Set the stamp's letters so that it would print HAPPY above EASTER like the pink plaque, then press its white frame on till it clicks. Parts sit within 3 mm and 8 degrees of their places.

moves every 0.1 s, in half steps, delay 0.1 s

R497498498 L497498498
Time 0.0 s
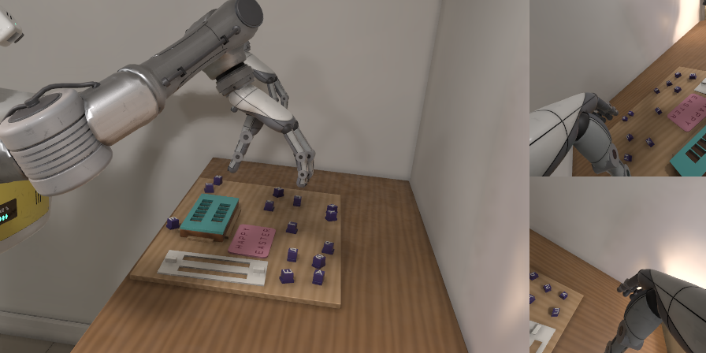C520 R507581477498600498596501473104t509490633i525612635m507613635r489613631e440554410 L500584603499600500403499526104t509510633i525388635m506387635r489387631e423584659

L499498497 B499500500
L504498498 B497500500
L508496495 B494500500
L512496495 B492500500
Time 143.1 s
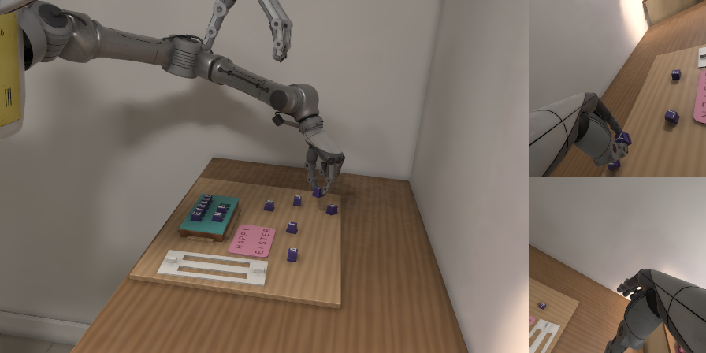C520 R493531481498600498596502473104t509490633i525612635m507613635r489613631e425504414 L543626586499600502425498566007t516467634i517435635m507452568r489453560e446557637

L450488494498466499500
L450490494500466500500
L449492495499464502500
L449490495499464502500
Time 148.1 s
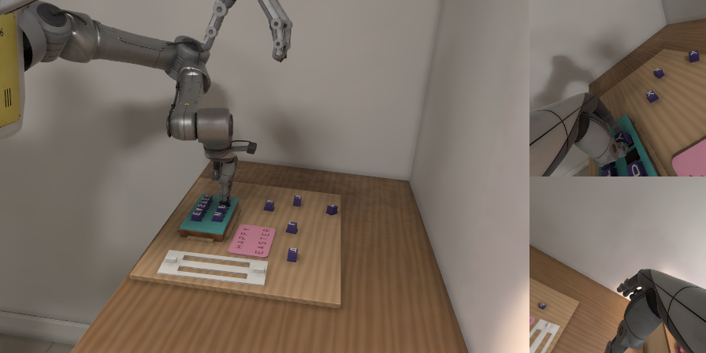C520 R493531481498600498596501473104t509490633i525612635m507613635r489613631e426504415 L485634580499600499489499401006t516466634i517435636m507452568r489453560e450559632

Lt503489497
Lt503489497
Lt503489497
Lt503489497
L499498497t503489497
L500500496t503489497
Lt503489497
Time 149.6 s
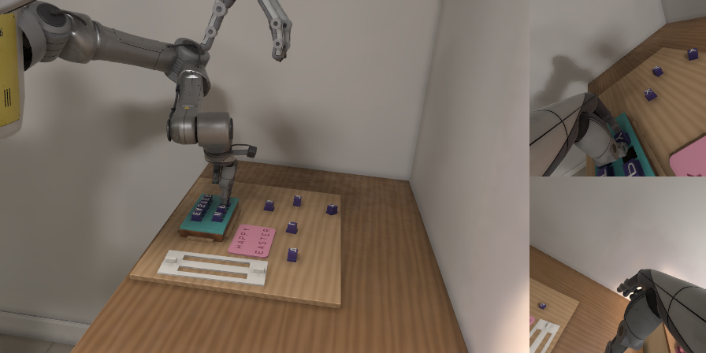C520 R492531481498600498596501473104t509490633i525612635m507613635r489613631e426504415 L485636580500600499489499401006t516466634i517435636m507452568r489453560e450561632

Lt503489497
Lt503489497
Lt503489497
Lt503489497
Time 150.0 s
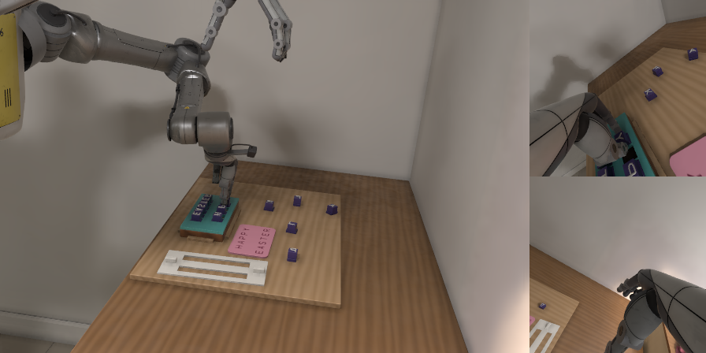C520 R493531481498600498596501473104t509490633i525612635m507613635r489613631e426504415 L485636580500600499489499401006t516466634i517435636m507452568r489453560e450561632

Lt503489497
Lt503489497
Lt503489497
Lt503489497
L497500501t503489497
Lt503489497
L497500498t503489497
L497500498t503489497
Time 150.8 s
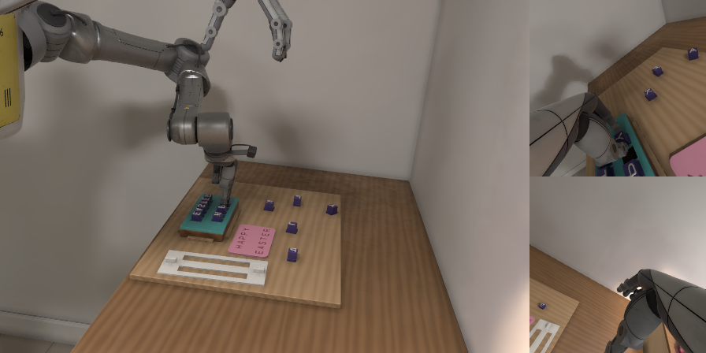C520 R493531481498600498596501473104t509490633i525612635m507613635r489613631e426504415 L485636580500600499489499401006t516466634i517435636m507452568r489453560e450561632

L497502498t503489497
Lt503489497
Lt503489497
Lt503489497
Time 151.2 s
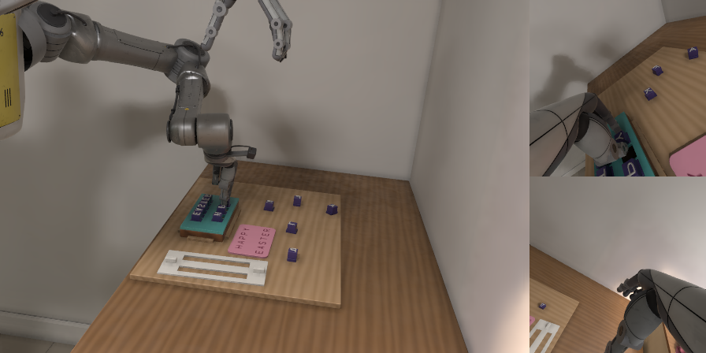C520 R493531481498600498596501473104t509490633i525612635m507613635r489613631e426504415 L485637580500600499489499401006t516466634i517435636m507452568r489453560e450561632

Lt503489497
Lt503493498i501507498
Lt500498500i500502500
Lt500501500i500499500
L498498499
Lt500501500i500499500
Lt500501500i500499500
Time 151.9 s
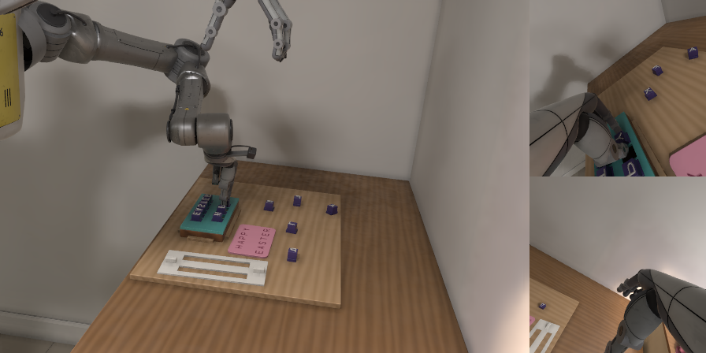C520 R493531481498600498596501473104t509490633i525612635m507613635r489613631e426504415 L485637580500600499489499401009t516467634i517433636m507452568r489453560e450561632

Lt499504500i499496500
Lt499505500i499493500m500500502r500502504
Lt499503500i499493499m500501508r500501506
Li500495499m500500506r500501506
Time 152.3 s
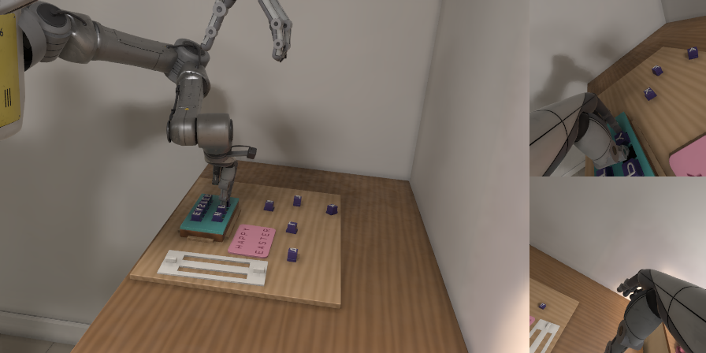C520 R493531481498600498596501473104t509490633i525612635m507613635r489613631e426504415 L485637580500600499489499401015t515472634i516429636m507452569r489455563e450561632

Lt500499500i500498500m500500503r500501506
L497496498i500501500m500501504r500502505
Li500502500
L498496499i500503500m500501504
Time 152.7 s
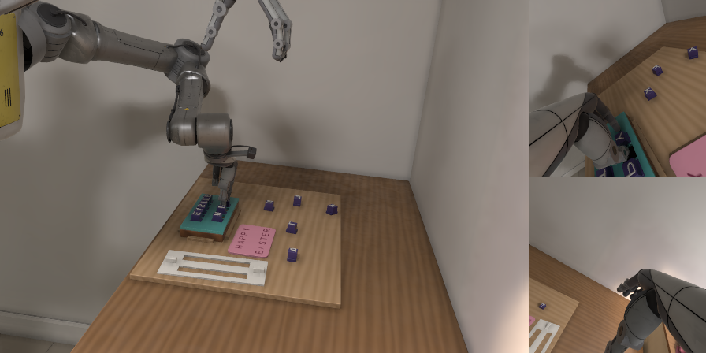C520 R493531481498600498596501473104t509490633i525612635m507613635r489613631e426504415 L485636580500600499489499401016t515471634i516425635m507453576r489456570e450561632

Lm500500502r500500501
Lm500499502
hold
L498494499
L498484499
L500472500
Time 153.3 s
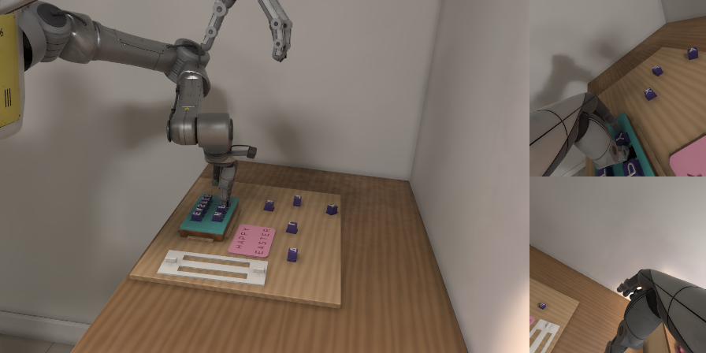C520 R493531481498600498596501473104t509490633i525612635m507613635r489613631e426504415 L485636580500600499489499401015t515471634i516428635m507453580r489457571e450561632

L509458501500502500500
L523452504500506500500e510454499
L545458510500516500500e510446499
L564468514500524500500
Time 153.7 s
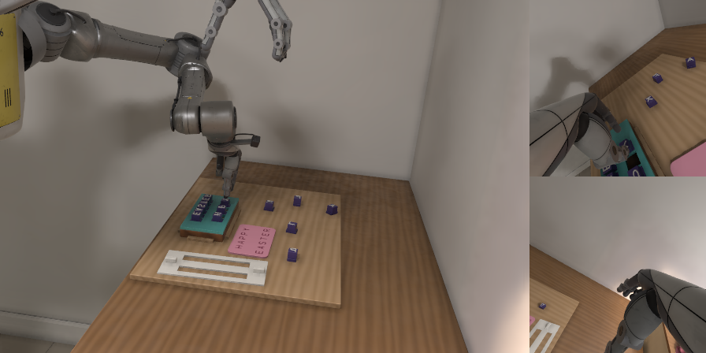C520 R492531481498600498596501473104t509490633i525612635m507613635r489613631e426504415 L488629581500600499487499401015t515471634i516428635m507453580r489457571e451555633

L571478517500526500500
L574486516500524500500
L574490516498520499500
L574492516499518497500
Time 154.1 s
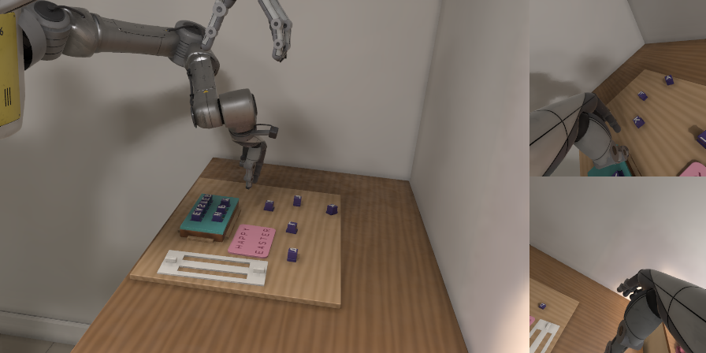C520 R493531481498600498596501473104t509490633i525612635m507613635r489613631e426504415 L503624584498600499470499405015t515471634i516428635m507453580r489457571e451549633

L573494518499518497500e509494489
L571496517499516497500
L572498515500516496500
L572502515501518498500
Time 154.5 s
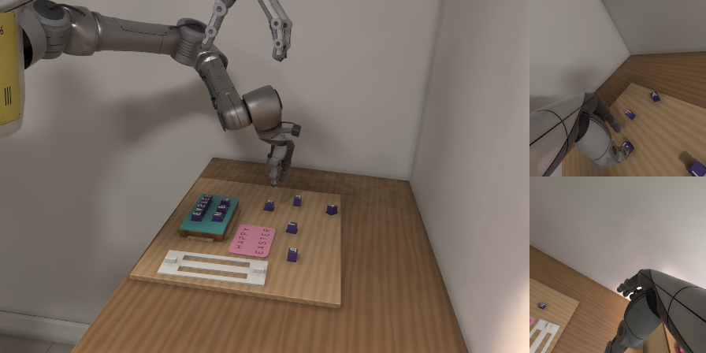C520 R493531481498600498596501473104t509490633i525612635m507613635r489613631e426504414 L520623588498600499458498409015t515471634i516428635m507453580r489457571e453547631

L576502517501518498500
L576504517499518497500
L576508517499520497500
L574510516500522496500
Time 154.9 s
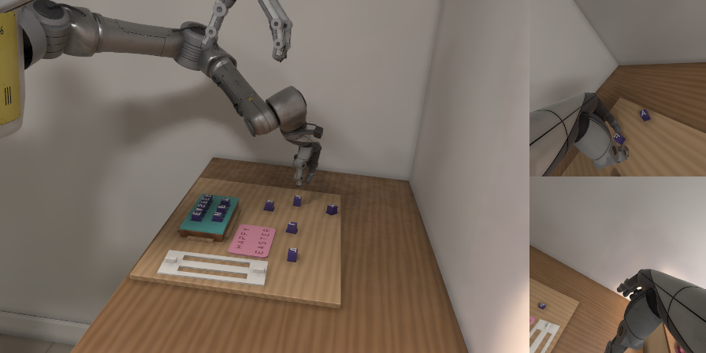C520 R493531481498600498596501473104t509490633i525612635m507613635r489613631e426504414 L536624592497600499446498416015t515471634i516428635m507453580r489457571e456549627

L571518514500526496500
L561526511499528497500
L542534508499524497500
L521538503500516496500
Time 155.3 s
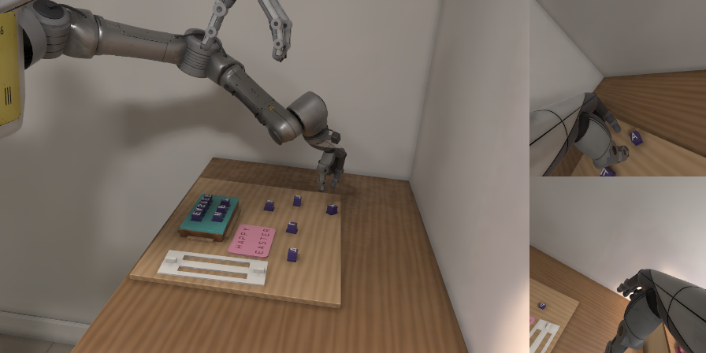C520 R493531481498600498596501473104t509490633i525612635m507613635r489613631e426504414 L552628596497600499432497427015t515471634i516428635m507453580r489457571e459553621

L506536501500508496500
L500528500
hold
L497502498
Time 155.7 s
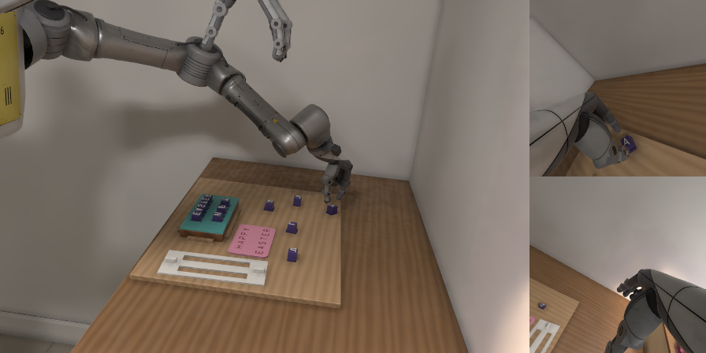C520 R493531481498600498596501473104t509490633i525612635m507613635r489613631e426504414 L556636597498600500426498432015t515471634i516428635m507453580r489457571e459558619

hold
hold
hold
L496502500
L496508500
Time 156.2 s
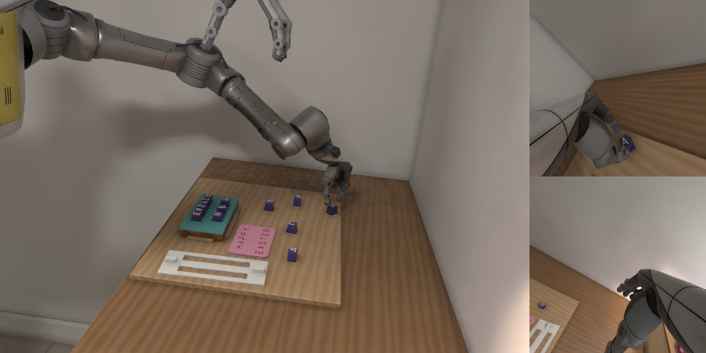C520 R493531481498600498596501473104t509490633i525612635m507613635r489613631e426504414 L556636597499600499426499432015t515471634i516428635m507453580r489457571e459558619

L497510498
L497508498
L497506498
L497506498
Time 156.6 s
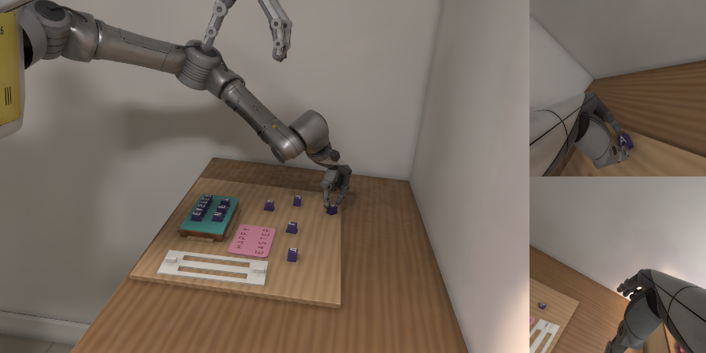C520 R493531481498600498596501473104t509490633i525612635m507613635r489613631e426504414 L555639597499600499426499432015t515471634i516428635m507453580r489457571e459560618

L497506498
L497508498
hold
L498500499
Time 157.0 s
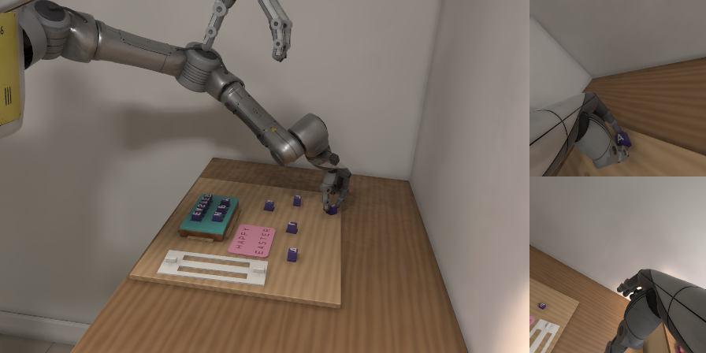C520 R493531481498600498596501473104t509490633i525612635m507613635r489613631e426504414 L555641597499600499426499432015t515471634i516428635m507453580r489457571e459561618

hold
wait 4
L496496500
hold
hold
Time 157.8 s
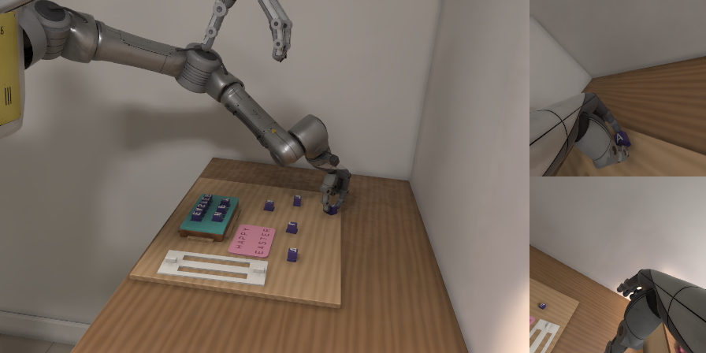C520 R493531481498600498596501473104t509490633i525612635m507613635r489613631e426504414 L555641597499600499426499432015t515471634i516428635m507453580r489457571e459562618

hold
Lt501496500i500503500
Lt501495500i500505500
Lt501495500
Lt501496500i501505500
Lt501496500i501505500
